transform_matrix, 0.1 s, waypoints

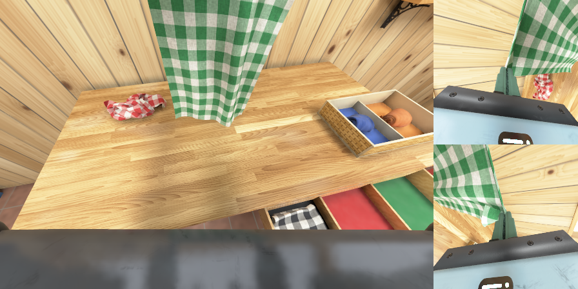R 608 -124 1295, 86 0 -50, 50 0 86, 2. L 606 121 1298, 86 -1 -50, -50 0 -87, 2. Base. Head 0 55. Camera 203 0 1248, 57 0 -82, 0 -100 0
right matrix: -0.001 0.505 0.863 0.608 1.000 -0.002 0.003 -0.124 0.003 0.863 -0.505 1.295; gripper: 0.002
left matrix: -0.015 -0.502 0.865 0.606 -1.000 0.003 -0.015 0.121 0.004 -0.865 -0.502 1.298; gripper: 0.002
base: 0.000 0.000 0.000
head: 0.001 0.960

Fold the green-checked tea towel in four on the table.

right matrix: 0.009 0.516 0.857 0.609 1.000 -0.002 -0.009 -0.127 -0.003 0.857 -0.516 1.294; gripper: 0.000
left matrix: 0.000 -0.513 0.859 0.607 -1.000 -0.001 -0.001 0.125 0.002 -0.859 -0.513 1.297; gripper: 0.000
head: -0.003 0.959
